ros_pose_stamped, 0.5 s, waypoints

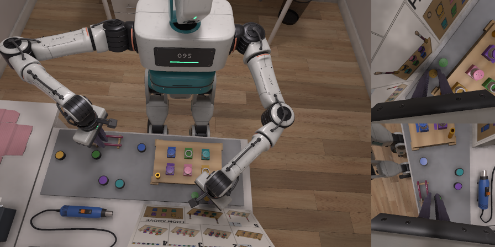R 373 -303 132, 0 0 -100, 94 -33 0, 13. L 562 97 28, 0 0 -100, -75 -66 0, 27. Base. Camera 706 -35 989, -43 5 -90, 2 100 5
right_pose: {position: {x: 0.3727, y: -0.3025, z: 0.1317}, orientation: {x: 0.816, y: 0.579, z: 0.000, w: 0.001}}
right_gripper: {position: 0.0130}
left_pose: {position: {x: 0.5624, y: 0.0972, z: 0.0279}, orientation: {x: 0.911, y: -0.412, z: 0.000, w: 0.001}}
left_gripper: {position: 0.0273}
base: {forward: 0.0000, left: 0.0000, turn_left: 0.000}

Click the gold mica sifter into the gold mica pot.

right_pose: {position: {x: 0.3727, y: -0.3026, z: 0.1317}, orientation: {x: 0.816, y: 0.579, z: 0.000, w: 0.001}}
left_pose: {position: {x: 0.5046, y: 0.0940, z: 0.0754}, orientation: {x: 0.911, y: -0.412, z: 0.000, w: 0.001}}
left_gripper: {position: 0.0173}
base: {forward: -0.0002, left: 0.0000, turn_left: 0.000}
